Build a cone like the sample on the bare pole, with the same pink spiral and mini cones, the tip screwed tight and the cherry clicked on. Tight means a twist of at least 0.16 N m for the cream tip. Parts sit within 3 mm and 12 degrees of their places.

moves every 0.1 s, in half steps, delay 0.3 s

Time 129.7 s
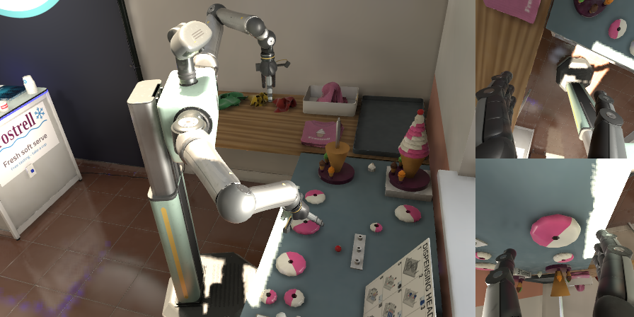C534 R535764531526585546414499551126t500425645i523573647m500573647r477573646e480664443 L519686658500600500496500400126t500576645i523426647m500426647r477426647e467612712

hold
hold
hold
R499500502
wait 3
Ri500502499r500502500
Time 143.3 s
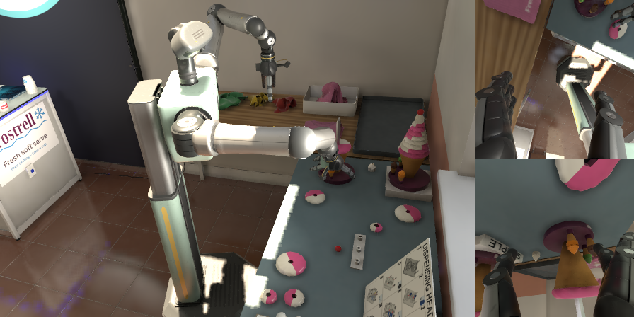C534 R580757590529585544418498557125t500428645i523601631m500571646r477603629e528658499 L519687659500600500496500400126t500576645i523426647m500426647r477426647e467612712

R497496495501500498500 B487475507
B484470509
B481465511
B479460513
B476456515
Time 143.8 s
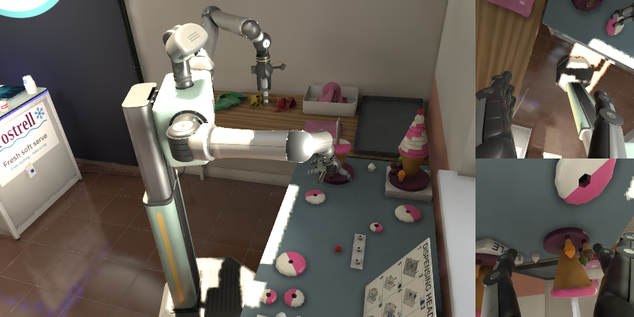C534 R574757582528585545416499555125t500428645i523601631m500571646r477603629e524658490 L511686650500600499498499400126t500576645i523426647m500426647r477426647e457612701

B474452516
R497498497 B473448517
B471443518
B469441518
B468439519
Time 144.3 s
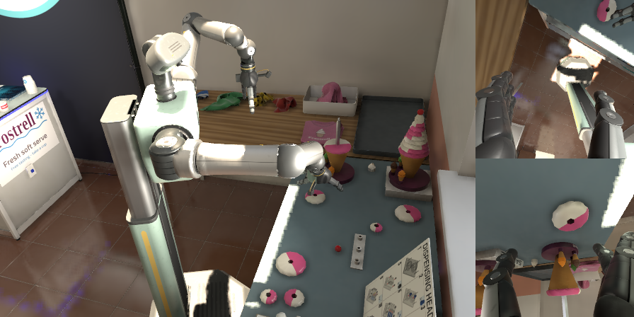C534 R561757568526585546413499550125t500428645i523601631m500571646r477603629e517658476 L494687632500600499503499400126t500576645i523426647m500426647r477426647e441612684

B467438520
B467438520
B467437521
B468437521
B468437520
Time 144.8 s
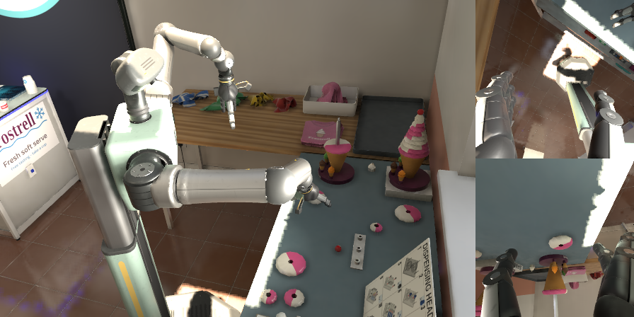C534 R542757542522585548410499543125t500428645i523601631m500571646r477603629e505658444 L470686600500600500511500401126t500576645i523426647m500426647r477426647e411612645

B469440519
B470443518
B471445518
B473449516
B475452515
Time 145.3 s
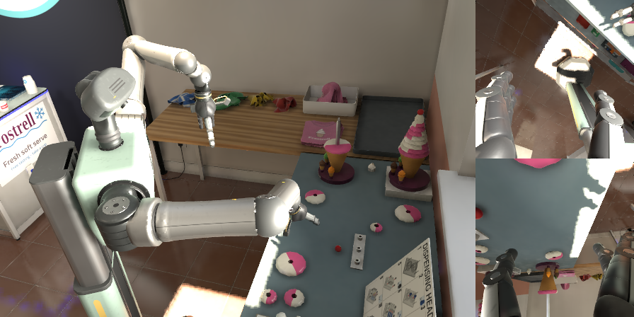C534 R527757517518585550407499536125t500428645i523601631m500571646r477603629e497658417 L451686570500600500519500402126t500576645i523426647m500426647r477426647e388612610

B477457514
B479462513
B483467510
B485472509
B488479507
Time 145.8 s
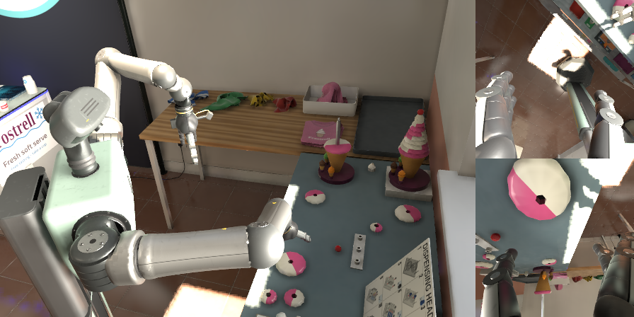C534 R517757499515585551405499531125t500428645i523601631m500571646r477603629e493658399 L438686547500600500524500403126t500576645i523426647m500426647r477426647e375612586

B491484505
B495490503
hold
hold
hold
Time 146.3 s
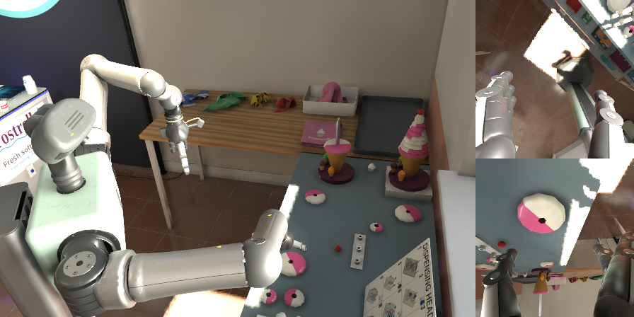C534 R512757489514585551404499528125t500428645i523601631m500571646r477603629e491658387 L432686535500600500527500404126t500576645i523426647m500426647r477426647e367612570

hold
hold
hold
hold
hold
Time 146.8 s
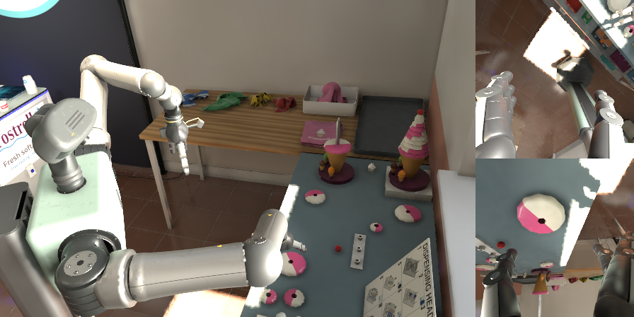C534 R512757489514585551404499528125t500428645i523601631m500571646r477603629e491658387 L432687536500600499527499404126t500576645i523426647m500426647r477426647e366612570

hold
hold
R501506483500496500500
R505514468500494500500
R508522455500490500500
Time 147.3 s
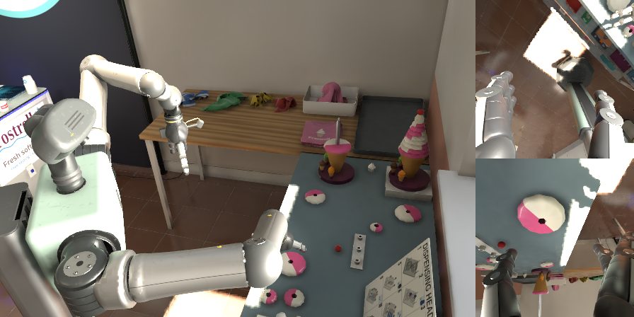C534 R512757489514585551404499528125t500428645i523601631m500571646r477603629e491658387 L432687536500600499527499404126t500576645i523426647m500426647r477426647e366612570

R509526448500488500500
R507524454500490500500
R504514470503494500500
R503506484
R499500494500498500500
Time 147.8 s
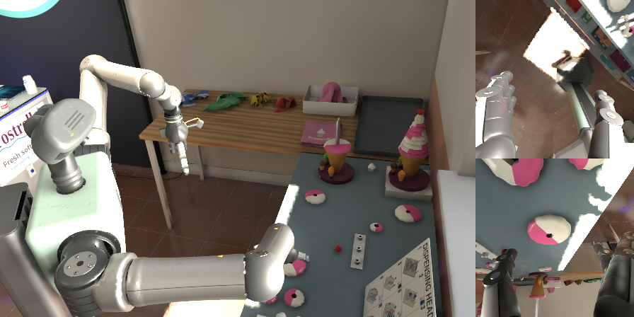C534 R514763478509585552402499520125t500428645i523601631m500571646r477603629e491660379 L432686535500600500527500404126t500576645i523426647m500426647r477426647e366612570

hold
hold
hold
R502510507t500502500i500501498m500497500
R506522518t500503501m500495502
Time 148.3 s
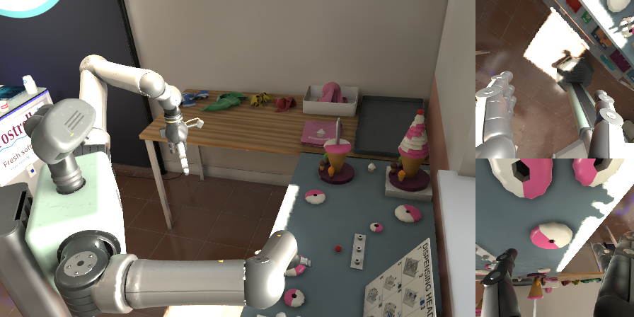C534 R514764477508585552402499518125t500428645i523601631m500571646r477603629e491661377 L432686535500600499527499404126t500576645i523426647m500426647r477426647e366612570

R508534528t500510503i500499500m500484504r500496503
R512542533t500501500i500503497m500499500r500500501e496532549
R509544533t500505501i500503497m500491501r500498502e493534549
R509540530t500497498i500502498m500507497r500502498e492534545
R503532521i500502498m500506498e492528535
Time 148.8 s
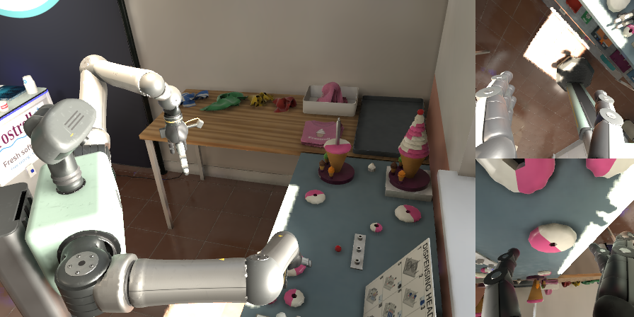C534 R517772482508585552402498518110t500433647i523597634m500561649r477600631e491667385 L432687535500600500527500404126t500576645i523426647m500426647r477426647e366612570

R500522513
R501510506
Ri500505496
Ri500506495
Rt500502501
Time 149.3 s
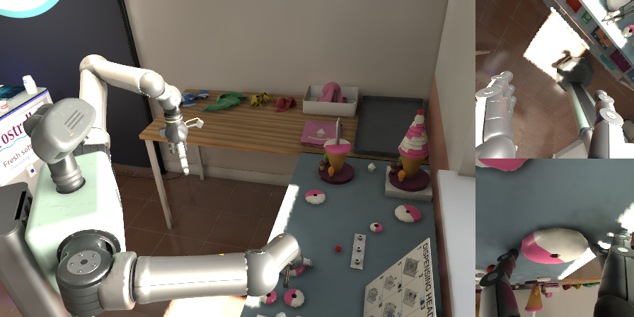C534 R518779488509585553402500518120t500429644i523596635m500567647r477602629e489672393 L432686535500600500527500404126t500576645i523426647m500426647r477426647e367612570

Rt500505501i500505495m500498500
Rt500508501i500503497m500494500
R498504496t500512501m500490501
Rt500514501m500488501
Rm500494501
Rt500505502m500497501
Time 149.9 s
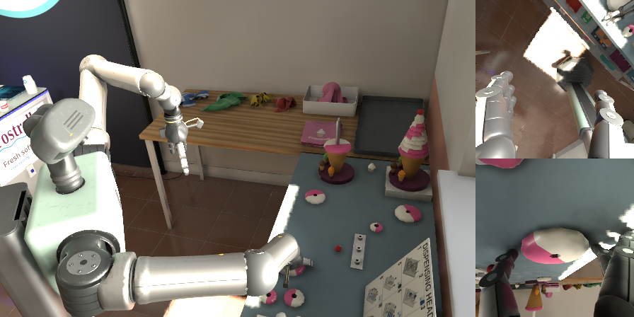C534 R519779488510585553402500518117t500430644i523600632m500565646r477602629e489672393 L432687535500600500527500404126t500576645i523426647m500426647r477426647e367612570

Rt500502502i500501499m500492501r500499501
R494504495t500505502i500498501m500487501r500497503
R497502495t500508502i500495504m500486501r500494505
Rt500510502i500494504m500486501r500494505
Rt500512501i500496503r500494505
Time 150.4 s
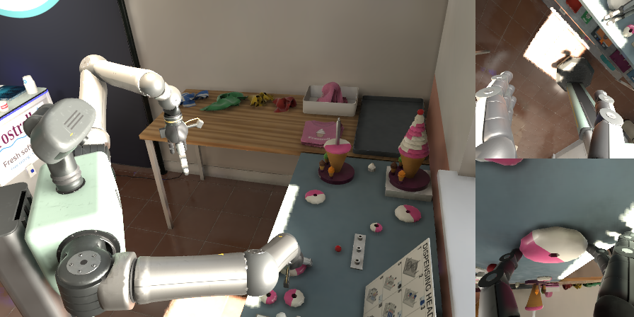C534 R518778488510584553402500518104t500436645i523599632m500558647r477602629e489672393 L432686535500600500527500404126t500576645i523426647m500426647r477426647e367612570

Ri500496503r500494505
Rt500511501m500486500r500493505
R498500496i500497502r500493504
R498482496r500493504
R499458494500502500500i500496502m500486501r500493504
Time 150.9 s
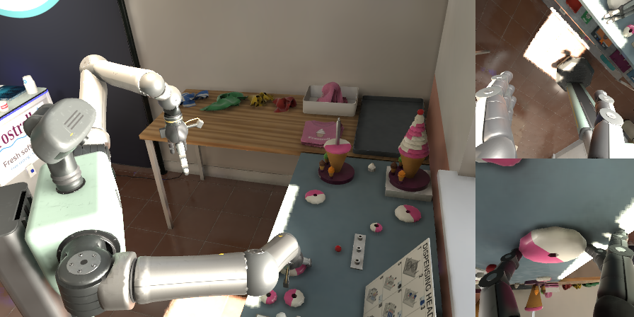C534 R518778488509585553402499518102t500437645i523593638m500556647r477595636e489672393 L432686535500600500527500404126t500576645i523426647m500426647r477426647e367612570

R505432488500508500500t500511502r500493504
R509418476500514500500m500485501r500493504
R518410466500520500500r500494503e507444459
R526412456500526500500e502444453
R531414450502532501500e499448450
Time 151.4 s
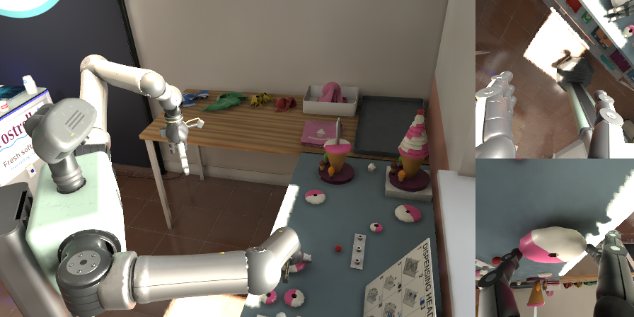C534 R519771487510585552402499521102t500437645i523585642m500557647r477584642e490667389 L432687536500600499527500404126t500576645i523426647m500426647r477426647e366612570

R533412447502536501500
R533412444500536500500
R533414444499536502500
R533414444499536502500
R533414447500536500500e488450474
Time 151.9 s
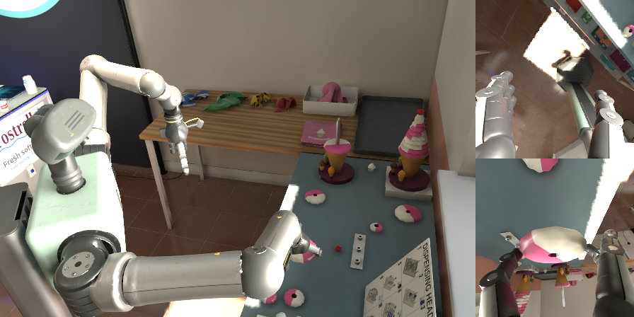C534 R527744474525584547413498549102t500437645i523584643m500557647r477578645e490649372 L432686535500600499527500404126t500576645i523426647m500426647r477426647e366612570

R534412445500538500500
R532412446497536500500
R534412445497536500500
R533414447500538500500
R532416449500536500500
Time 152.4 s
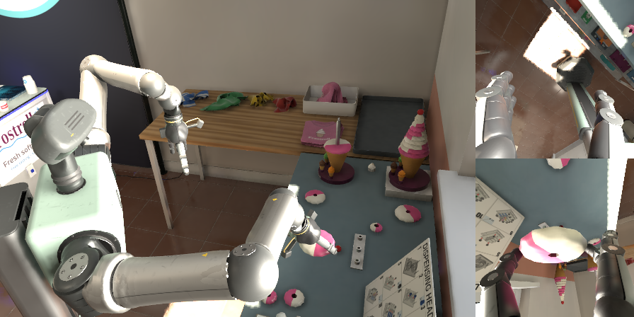C534 R537721459540585536435498576102t500437645i523584643m500557647r477578645e486636364 L432686535500600499527500404126t500576645i523426647m500426647r477426647e366612570

R531420450500534500500e486458501
R523440462500526500500e489466507
R514458473500518500500
R506480487
R501492496
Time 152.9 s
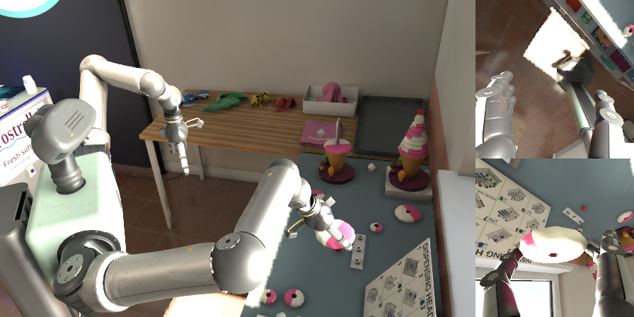C534 R546698445549585521464498593101t500437645i523584643m500557647r477578645e482626362 L432686535500600500527500404126t500576645i523426647m500426647r477426647e367612570

hold
hold
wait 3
R497500497
hold
hold
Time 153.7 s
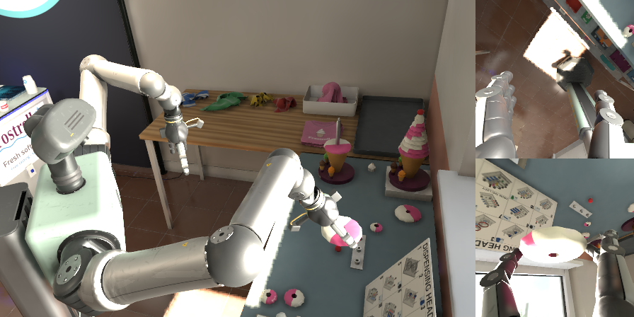C534 R548695442550585518468498595101t500437645i523584643m500557647r477578645e482625362 L432686535500600500527500404126t500576645i523426647m500426647r477426647e366612570

hold
B501501500
B505505502
B511511505
B517516507
B522522508
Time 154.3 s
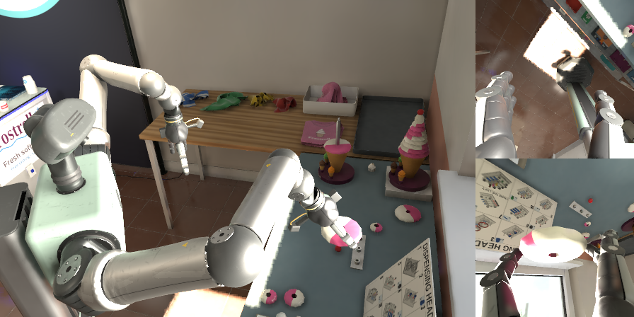C534 R548695442550585519468498595101t500437645i523584643m500557647r477578645e482625362 L432686536500600500527500404126t500576645i523426647m500426647r477426647e367612570

B527527511
B531531513
B535535514
B539540516
B542543518
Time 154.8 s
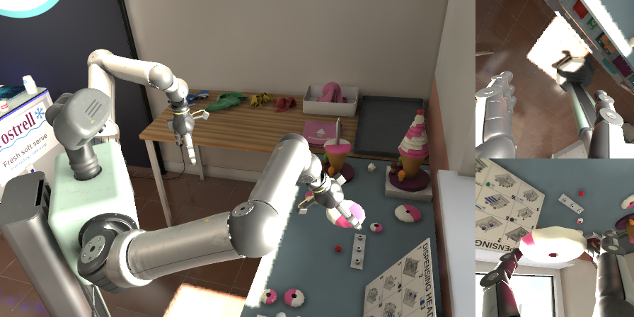C534 R556695463549585520465498594101t500437645i523584643m500557647r477578645e491625378 L437686552500600500530500405126t500576645i523426647m500426647r477426647e370612582

B544545519
B547548519
B548549519
B549550520
B549550521
